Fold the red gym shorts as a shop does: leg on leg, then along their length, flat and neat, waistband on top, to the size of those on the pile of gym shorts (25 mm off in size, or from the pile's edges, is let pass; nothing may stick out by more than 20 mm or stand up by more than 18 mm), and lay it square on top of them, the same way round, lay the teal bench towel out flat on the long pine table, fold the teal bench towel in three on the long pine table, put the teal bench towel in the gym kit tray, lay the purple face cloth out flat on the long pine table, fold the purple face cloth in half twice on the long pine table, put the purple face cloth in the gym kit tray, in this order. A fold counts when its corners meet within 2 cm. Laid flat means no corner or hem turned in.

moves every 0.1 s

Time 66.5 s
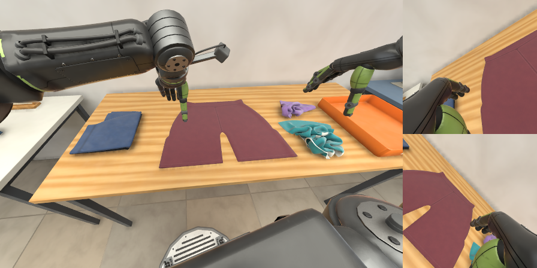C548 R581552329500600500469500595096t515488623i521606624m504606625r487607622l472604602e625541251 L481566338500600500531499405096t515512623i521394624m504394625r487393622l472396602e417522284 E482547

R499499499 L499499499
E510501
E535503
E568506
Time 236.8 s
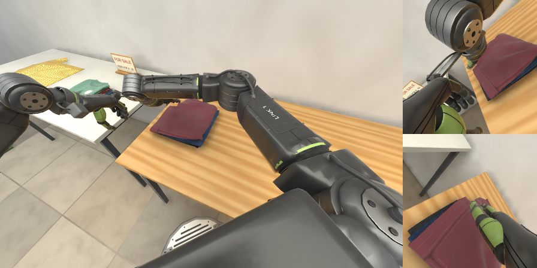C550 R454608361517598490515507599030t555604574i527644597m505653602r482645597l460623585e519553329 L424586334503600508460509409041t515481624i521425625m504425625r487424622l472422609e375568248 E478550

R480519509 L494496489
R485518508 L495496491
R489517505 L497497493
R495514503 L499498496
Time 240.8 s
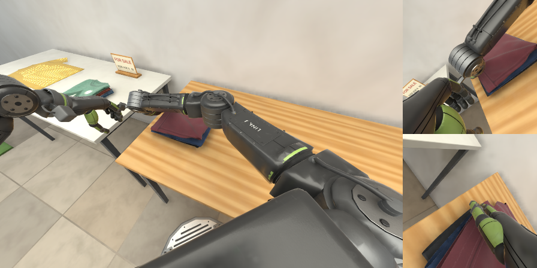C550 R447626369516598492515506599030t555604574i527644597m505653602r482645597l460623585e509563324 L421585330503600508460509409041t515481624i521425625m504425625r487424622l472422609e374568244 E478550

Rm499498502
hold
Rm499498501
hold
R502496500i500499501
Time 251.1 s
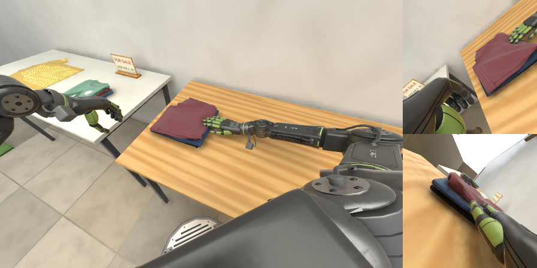C550 R517639360457588519419453535031t555604574i527644596m505655600r482645597l460623585e608574299 L421585330503600508460509409041t515481624i521425625m504425625r487424622l472422609e373568245 E478550

Rm499496505r500499502
Rm499496505
Ri500498502m499496505
Rm499495505r500500499
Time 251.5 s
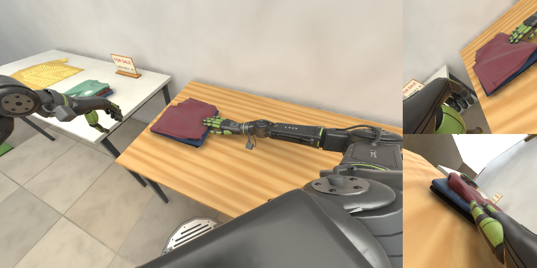C550 R517639360457588519419453535030t555604574i527644596m505655601r482645598l460623585e608574299 L421585330503600508460509409041t515481624i521425625m504425625r487424622l472422609e373568245 E478550

Ri500498503
Rr500501498
Rm499495505r500501499
hold
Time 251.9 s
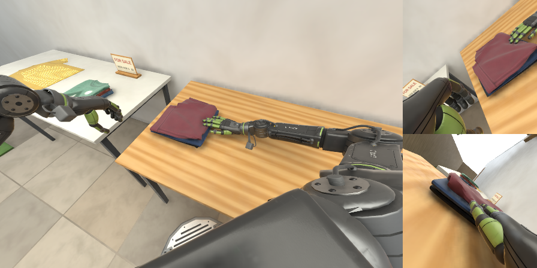C550 R517639360457588519419453535030t555604574i527643597m504654601r482645598l460623585e608574299 L421585330503600508460509409041t515481624i521425625m504425625r487424622l472422609e373568245 E478550

Rr500501498
Rr500502496
Rm500495506r500502496
Ri500499501r500502496
R501501498r500501496
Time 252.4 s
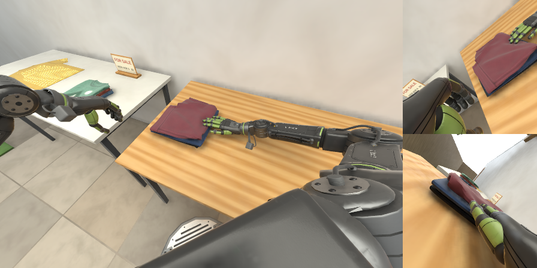C550 R517639360457588519419453535030t555604574i527643597m504654601r482645598l460623585e608574299 L421585330503600508460509409041t515481624i521425625m504425625r487424622l472422609e373568245 E478550

R501495499r500502495
R501489499r500503495
R501485500r500500501
R501482500i500501499r500498504
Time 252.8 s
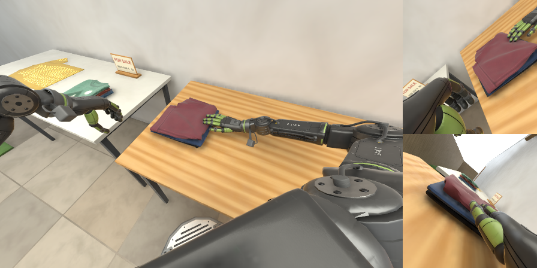C550 R518634360458589518418454536027t555604574i527642598m504649607r482647594l460623585e609571299 L421585330503600508460508409041t515481624i521425625m504425625r487424622l472422609e373568244 E478550

R502482501500500500500m500502498
R502486503m500504496
R503491506m500504496
R504495510m500502497
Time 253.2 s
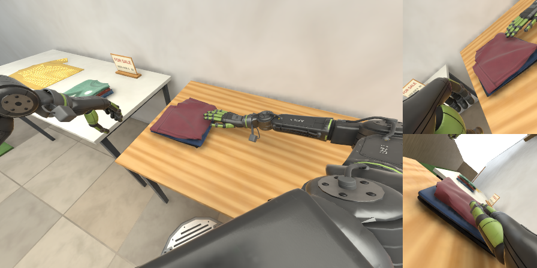C550 R519629363458589518418454535030t555604574i527644597m504653603r482645598l460623585e610568299 L421585330503600508460509409041t515481624i521425625m504425625r487424622l472422609e373568244 E478550

R506498517
R508498524
R510498528
R511498528
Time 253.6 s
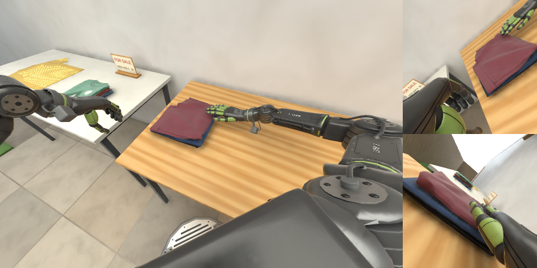C550 R522629373458589518418454535030t555604574i527644597m504653602r482645598l460623585e607570302 L421585330503600508460508409041t515481624i521425625m504425625r487424622l472422609e373568244 E478550

R509498524
R507499518
R504501510
R502504505
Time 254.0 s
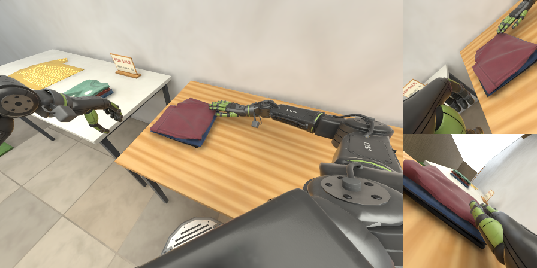C550 R525630380458589518418454535030t555604574i527644597m504653602r482645598l460623585e604572305 L421585330503600508460508409041t515481624i521425625m504425625r487424622l472422609e373568244 E478550

R501508502
R501511501
R501512501
R500512500
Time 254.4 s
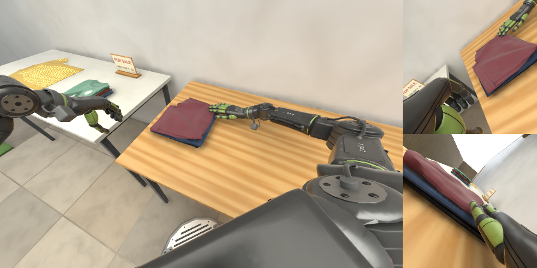C550 R526635381458589518418454535030t555604574i527644597m504653602r482645598l460623585e602575306 L421585330503600508460508409041t515481624i521425625m504425625r487424622l472422609e373568244 E478550

R500512500
R500510499
R500505499
hold
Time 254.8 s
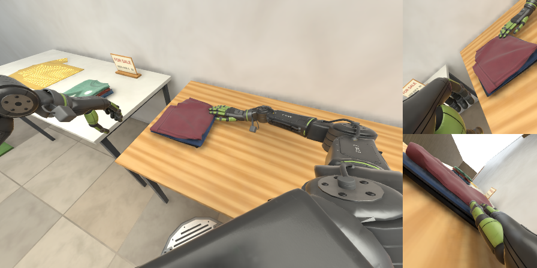C550 R526638382458589518419454535031t555604574i526644596m504654600r482645597l460623585e601577306 L421585330503600508460509409041t515481624i521425625m504425625r487424622l472422609e373568244 E478550

Rm500499502
hold
R500500499i501499501m500498503
R500502499
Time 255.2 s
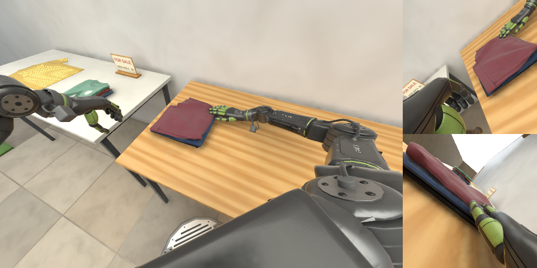C550 R526639382458589518419454535031t555604574i527644596m504654601r482645597l460623585e601577306 L421585330503600508460509409041t515481624i521425625m504425625r487424622l472422609e373568244 E478550

R499503499
Ri500499501m500497503
Ri500498501r500499501
hold
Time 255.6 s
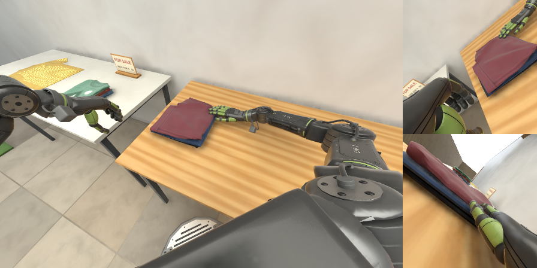C550 R525639382457588519419453535031t555604574i527644596m504655600r482646597l460623585e600578307 L421585330503600508460509409041t515481624i521425625m504425625r487424622l472422609e373568244 E478550

R500501499i500498502m500496504
hold
Rm500496505r500498502
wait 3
Rm500496505
hold
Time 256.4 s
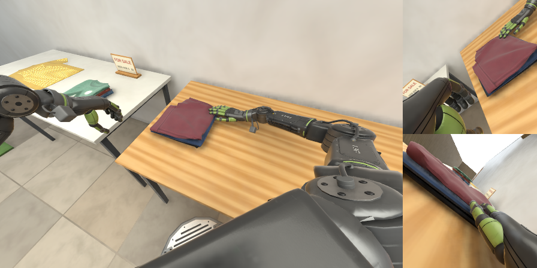C550 R526639382457588519419453535030t555604574i527643597m504654601r482645597l460623585e601578306 L421585330503600508460509409041t515481624i521425625m504425625r487424622l472422609e373568244 E478550

Ri501499502m500495505
hold
hold
hold
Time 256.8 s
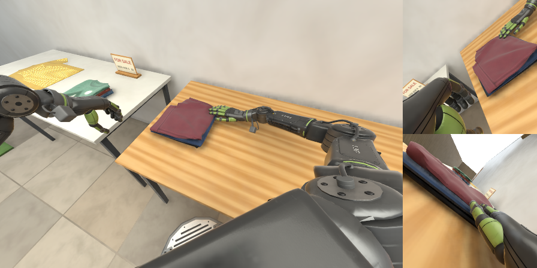C550 R526639382457588519419453535030t555604574i527643597m504654601r482645597l460623585e601578306 L421585330503600508460509409041t515481624i521425625m504425625r487424622l472422609e373568244 E478550

hold
R501493498
R501486497i500499501
R502482497r500500501
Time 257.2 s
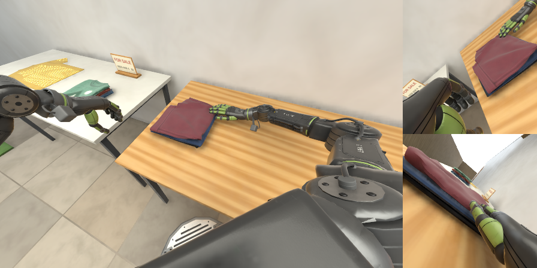C550 R526636381458589518419454535028t555604574i527642598m504650605r482644598l460623585e602576306 L421585330503600508460508409041t515481624i521425625m504425625r487424622l472422609e373568244 E478550

R504483495i500501499r500501500
R507486493m500502498r500501499
R510490489m500504496
R515493487
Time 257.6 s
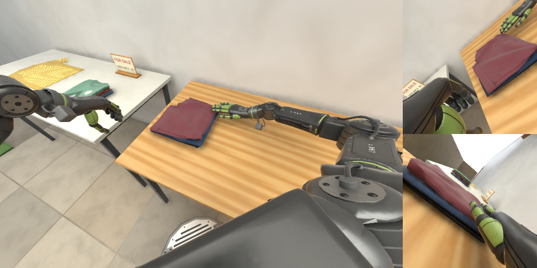C550 R530631378458589518418455536029t555604574i527644597m504652603r483643601l460623585e606572303 L421585330503600508460509409041t515481624i521425625m504425625r487424622l472422609e373568244 E478550

R518495485i499500499r500499500
R518497485r500499500
R515497486r500503496
R509498491
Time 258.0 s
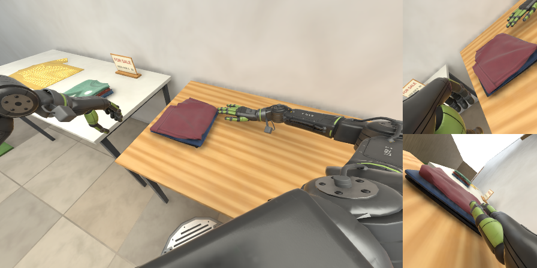C550 R537630372458589518418454536030t555604574i526643596m504653602r483640603l460623585e611567298 L421585330503600508460509409041t515481624i521425625m504425625r487424622l472422609e373568244 E478550

hold
Ri500500501
hold
R499497498
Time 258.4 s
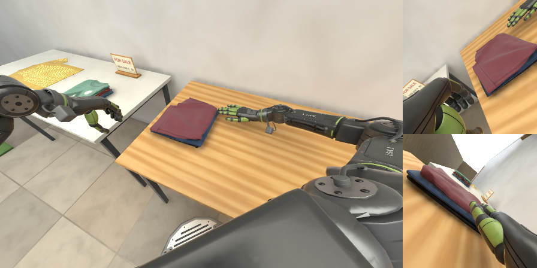C550 R537630372458589518418454536030t555604574i526644597m504653602r483642602l460623585e611567297 L421585330503600508460508409041t515481624i521425625m504425625r487424622l472422609e373568244 E478550

R497489494500501500500
R495479491
R493471488500502499500i500500499
R491467486500503499500
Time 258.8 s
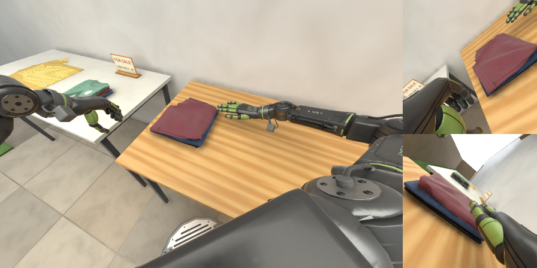C550 R535621368459589519419455538030t555604574i526643597m504653602r483642602l460623585e614562295 L421585330503600508460508409041t515481624i521425625m504425625r487424622l472422609e373568244 E478550

R490464485500503499500i500500499
R490463485499502499500
R490464485499502499500
R491466485499503499500
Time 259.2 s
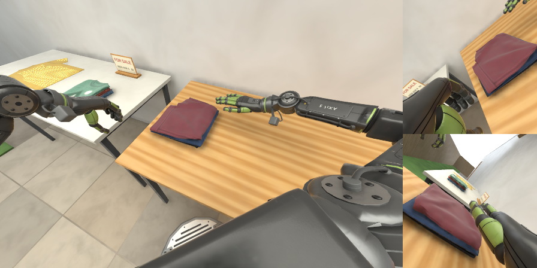C550 R531606363462590520420457541030t555604574i526643596m504653602r483642602l460623585e617555290 L421585330503600508460508409041t515481624i521425625m504425625r487424622l472422609e373568244 E478550

R492469487
R493475489500502500500
R495485493
hold
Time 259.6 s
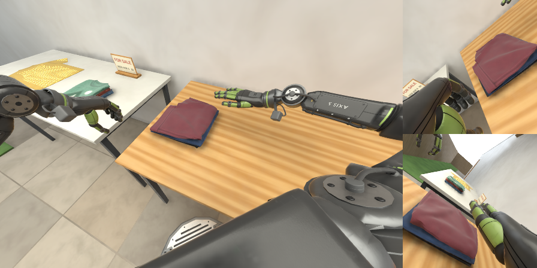C550 R529598359463590521421457543030t555604574i526643596m504653602r483642602l460623585e619551287 L421585330503600508460509409041t515481624i521425625m504425625r487424622l472422609e373568244 E478550

hold
hold
hold
hold
R499497499
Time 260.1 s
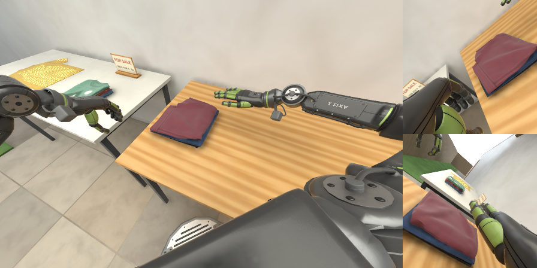C550 R529598359462590521421457543030t555604574i526643596m504653602r483642602l460623585e619551287 L421585330503600508460508409041t515481624i521425625m504425625r487424622l472422609e373568244 E478550

R495492501502500503500
R490485503504501506500
R486478504506501508500
R483470505507502511500
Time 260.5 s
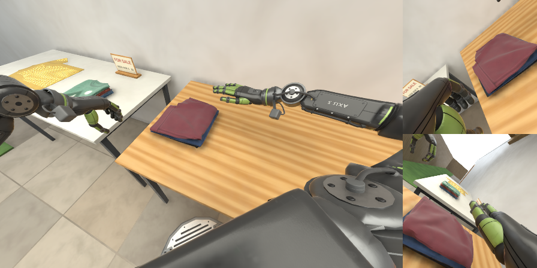C550 R525592361456586525425449542030t555604574i526643596m504653602r483642602l460623585e618552287 L421585330503600508460508409041t515481624i521425625m504425625r487424622l472422609e373568244 E478550

R482464507509503514500
R482459509510505515500
R484455510510508516500
R487451511510510517500
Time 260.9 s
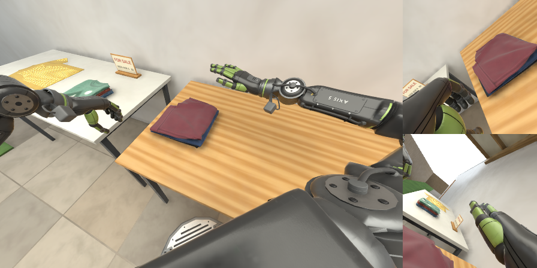C550 R518575366441570540441429538030t555604574i526643596m504653602r483642601l460623585e618553289 L421585330503600508460508409041t515481624i521425625m504425625r487424622l472422609e373568244 E478550

R491452512509512516500
R495455512507514515500
R500460512504517512500
R505467511501519509500
